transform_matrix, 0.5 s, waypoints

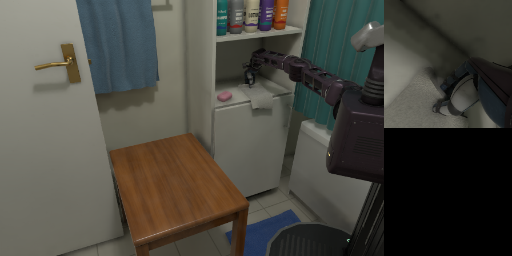R 517 -638 746, -5 7 -100, 57 -82 -8, 22, tips 12 6 104, 17 42 105, 3 41 106, -10 40 103, -23 42 92. Camera 239 829 1299, 34 -80 -49, -92 -38 -2
matrix: 0.822 0.567 -0.046 0.517 0.569 -0.820 0.066 -0.638 0.000 -0.081 -0.997 0.746; gripper: 0.022; thumb: 0.012 0.006 0.104; index: 0.017 0.042 0.105; middle: 0.003 0.041 0.106; ring: -0.010 0.040 0.103; little: -0.023 0.042 0.092

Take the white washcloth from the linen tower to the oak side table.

matrix: 0.820 0.570 -0.046 0.517 0.572 -0.818 0.060 -0.638 -0.003 -0.075 -0.997 0.743; gripper: 0.000; thumb: 0.013 0.030 0.102; index: 0.017 0.034 0.102; middle: 0.004 0.034 0.103; ring: -0.010 0.038 0.102; little: -0.023 0.040 0.092
